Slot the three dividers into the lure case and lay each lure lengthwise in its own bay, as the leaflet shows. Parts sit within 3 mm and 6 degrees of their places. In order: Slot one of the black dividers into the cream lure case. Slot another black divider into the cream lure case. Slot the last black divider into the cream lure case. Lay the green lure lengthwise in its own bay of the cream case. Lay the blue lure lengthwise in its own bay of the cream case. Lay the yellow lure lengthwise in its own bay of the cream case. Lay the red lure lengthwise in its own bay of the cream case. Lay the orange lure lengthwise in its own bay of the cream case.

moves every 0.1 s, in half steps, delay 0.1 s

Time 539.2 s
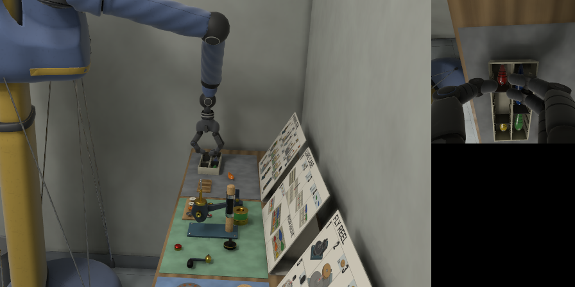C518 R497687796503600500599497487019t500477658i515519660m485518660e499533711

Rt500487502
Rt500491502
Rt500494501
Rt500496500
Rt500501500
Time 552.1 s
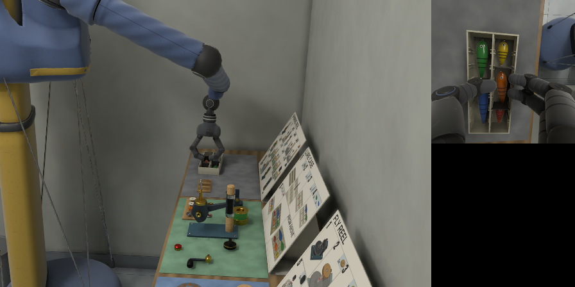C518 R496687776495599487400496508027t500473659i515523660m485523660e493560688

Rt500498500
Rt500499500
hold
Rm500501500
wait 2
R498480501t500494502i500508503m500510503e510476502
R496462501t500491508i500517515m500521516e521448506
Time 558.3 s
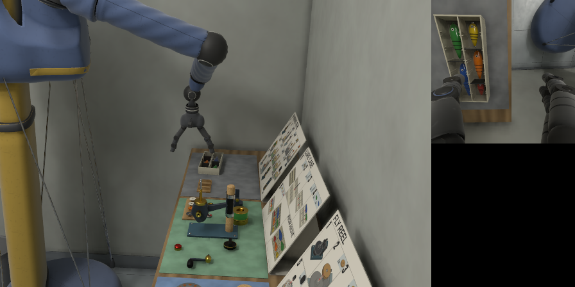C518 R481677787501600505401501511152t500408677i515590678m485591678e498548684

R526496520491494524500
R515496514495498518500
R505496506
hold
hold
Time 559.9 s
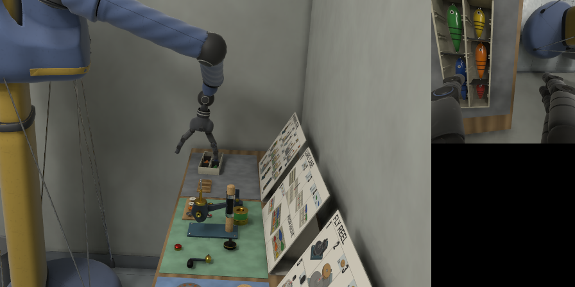C518 R485683789487599500401487505152t500408677i515590678m485591678e497550691

R497502500
R499502498
R499502496498502501500
R500500494500504503500
R500500494500504503500
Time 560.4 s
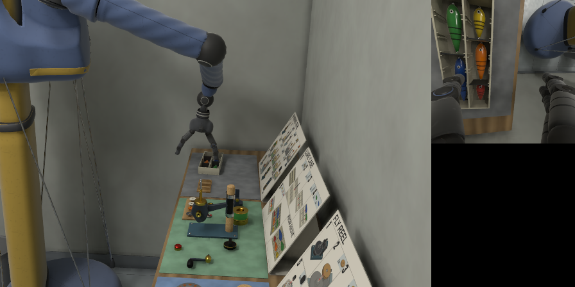C518 R485684788489599500401489506152t500408676i515590678m485591678e497550691

R500500497500504503500
R498500504
R500502506
R500502506500502503500
R498500504
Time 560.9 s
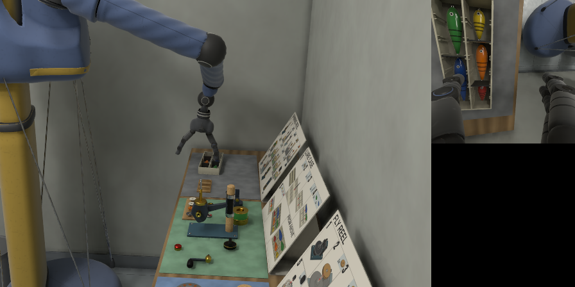C518 R486684789489599501401489508152t500408676i515590678m485591678e497551691

hold
R496496501
R497490500
R497478500
R498466501500500500500
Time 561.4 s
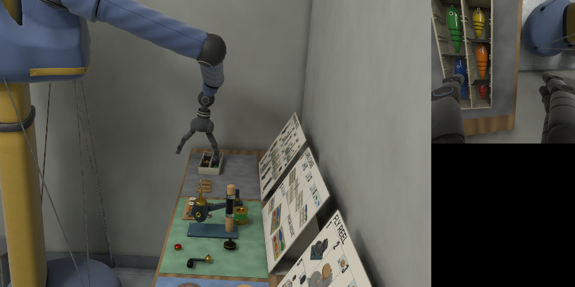C518 R486683789488599501401488509152t500408676i515590678m485591678e497550690

R497464503
R497470503
R498482501
hold
hold
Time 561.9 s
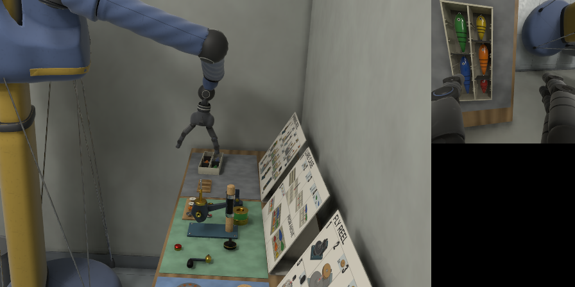C518 R486676789488599501401488509152t500408676i515590678m485591678e499547689

hold
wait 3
R491498489505500490500
R485500476510502481500
R475502456516502467500
R467500441520500462500
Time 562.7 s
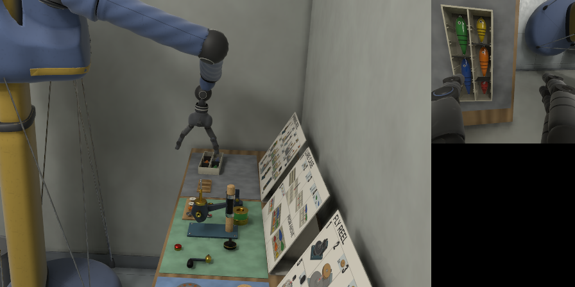C518 R484677785497600506400497509152t500408676i515590678m485591678e499547679

R459498422e495502406
R456498413500500500500e495494425
R467500428489498520500e499490456
R475500447482498534500e501490483
R484498466484498533500e503492497
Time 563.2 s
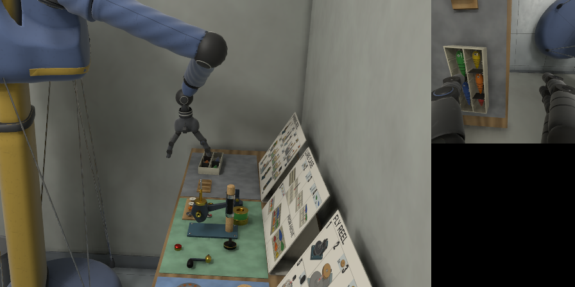C518 R475677766502600508400502508152t500408677i515590678m485591678e498546664

R489496478488498523500e503494503
R494496490493500514500
R497496497
hold
hold
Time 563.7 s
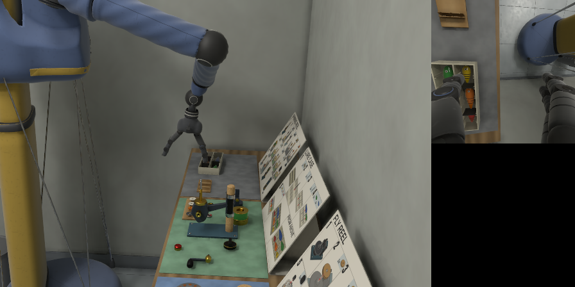C518 R473677761488599501401487508152t500408677i515590678m485591678e498545664

hold
hold
hold
R498512501
R500524503499500498500
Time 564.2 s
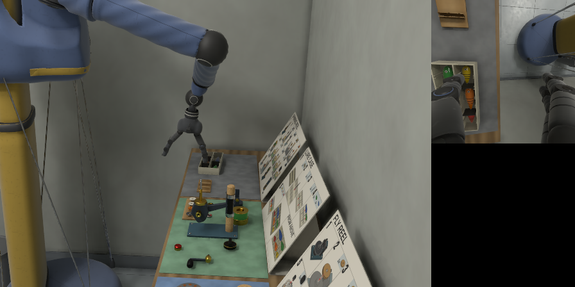C518 R473677761487599501401487508152t500408677i515590678m485591678e498545664

R500530503
R498528504
R497524500
R497514500
hold
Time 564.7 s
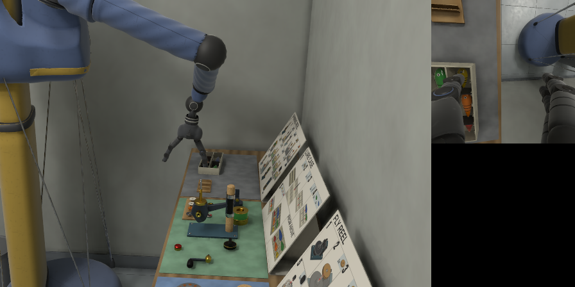C518 R473684762488599500401488508152t500408676i515590678m485591678e497550666

hold
R497502497
R496502495
R498502494
R496500495500498503500
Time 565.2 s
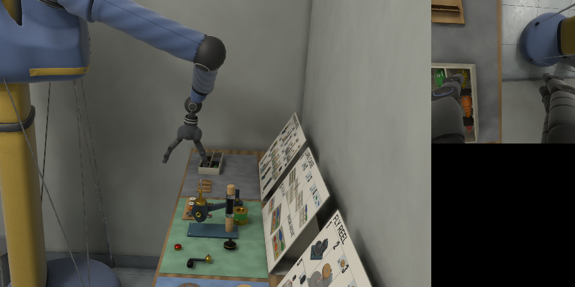C518 R473685761489599500401489508152t500407676i515590678m485591678e497550665

Rt500501501
R496500501
R497500503t500502501
R497500503
R497500503t500503501
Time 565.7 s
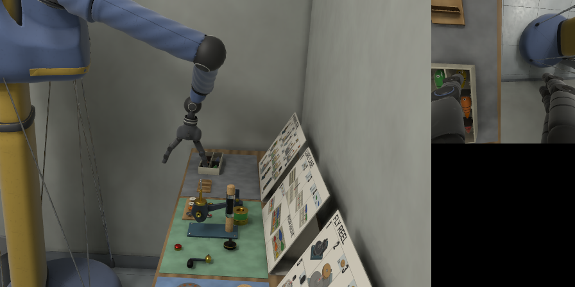C518 R473685761489599500401489507152t500407676i515590678m485591678e497550665

hold
R497496503501498502500
R497490503t500504502
R498476501
R498466501500500503500
R498466501t500499499
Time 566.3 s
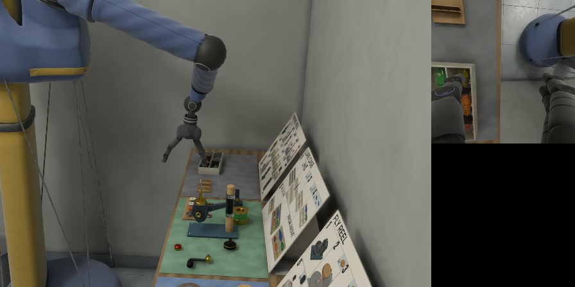C518 R473683761489599501401489507152t500410678i515590678m485591678e497549665

R496472501t500498499
R497482500
hold
hold
R497498503
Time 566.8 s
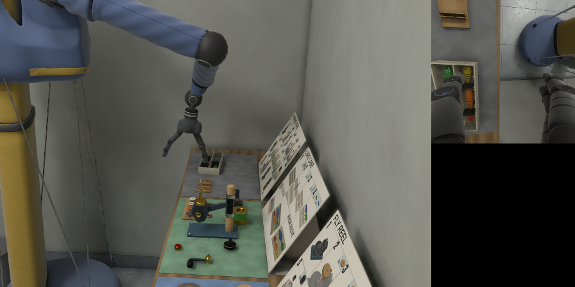C518 R473677761488599501401488507152t500408677i515590678m485591678e498546664

hold
hold
hold
R498480501e504486499
R500460503e507476496
R502438511503500495500e510464494
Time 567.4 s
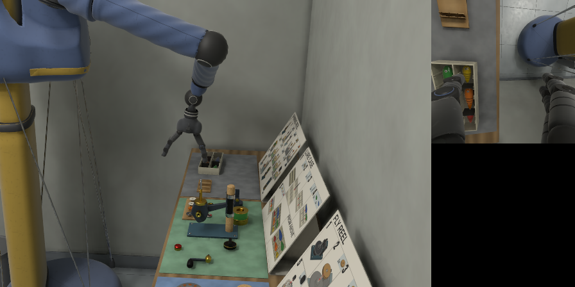C518 R473675761488599501401488507152t500408677i515590678m485591678e499543664

R503428521506500489500e512460492
R513424545513502475500
R518434564519502467500
R519442571521502463500
R517454562521502466500
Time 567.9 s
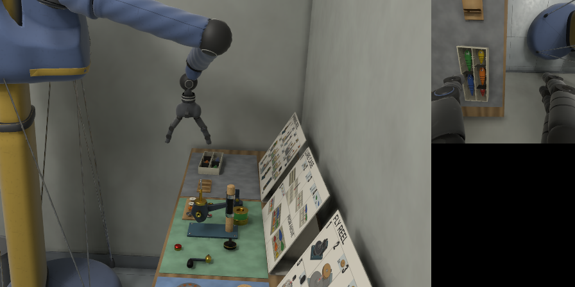C518 R477657772508599512401507507152t500408677i515590678m485591678e502535665

R511468546515500474500
R508478530511500482500
R503488516505500490500
hold
R497498503502500499500
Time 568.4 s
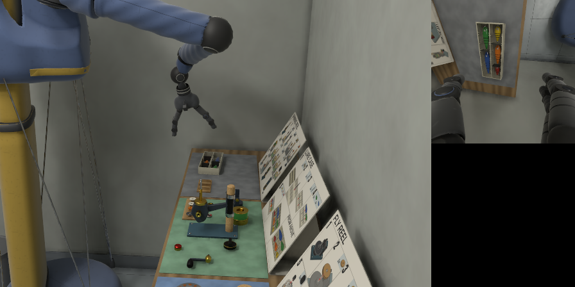C518 R481650781525595521403523509152t500408677i515590678m485591678e502535668

hold
hold
hold
hold
hold
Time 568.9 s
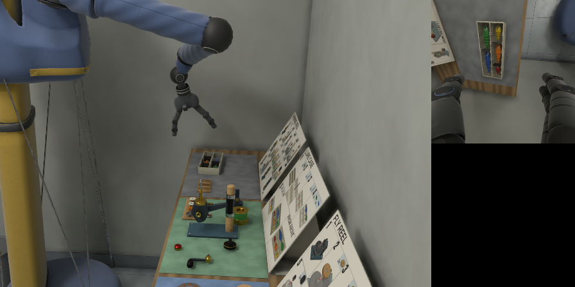C518 R481651781525594522403523509152t500408677i515590678m485591678e502535667

hold
hold
hold
hold
hold
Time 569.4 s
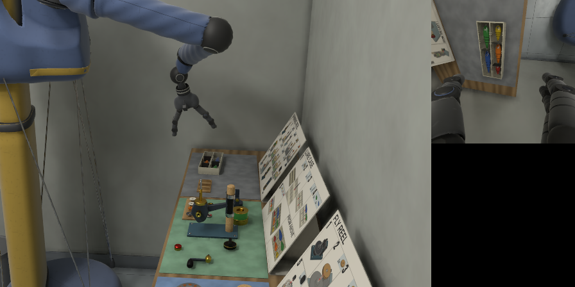C518 R481651781525594522403523509152t500408677i515590678m485591678e502535667

done
